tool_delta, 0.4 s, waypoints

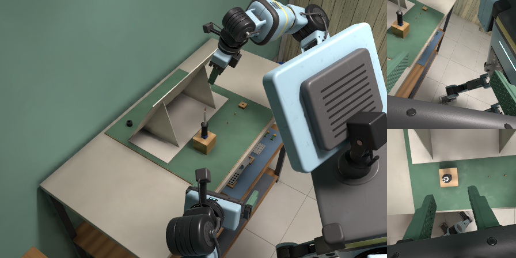R 65 766 940, -26 96 13, 46 1 89, 44. L 75 720 483, 39 48 79, 91 -10 -40, 110. Base. Camera 1103, 0 73 68, 100 0 0

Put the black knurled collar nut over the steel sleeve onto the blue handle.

R500501500500500500500 L500500501500500500500 B503436564
